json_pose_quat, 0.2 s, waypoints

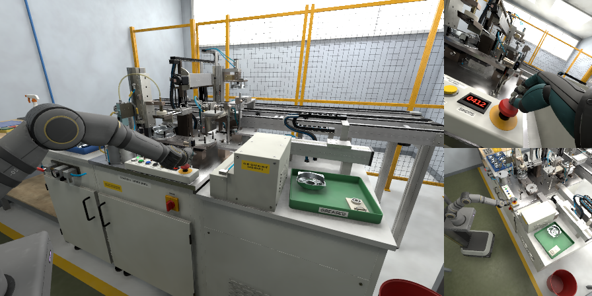R 650 271 112, 22 54 -81, 82 35 45, 1, tips 16 36 102, 18 49 106, 3 50 105. Base. Camera 309 -494 470, 54 77 -34, 82 -57 0
{"arm": {"position": [0.650, 0.271, 0.112], "rotation": [0.046, -0.484, -0.820, -0.301], "gripper": 0.001, "thumb": [0.016, 0.036, 0.102], "index": [0.018, 0.049, 0.106], "middle": [0.003, 0.050, 0.105]}, "base": [0.000, 0.000, 0.000]}

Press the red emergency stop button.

{"arm": {"position": [0.650, 0.272, 0.105], "rotation": [0.048, -0.485, -0.821, -0.298], "gripper": 0.013, "thumb": [0.010, 0.023, 0.105], "index": [0.017, 0.049, 0.106], "middle": [0.003, 0.049, 0.105]}}
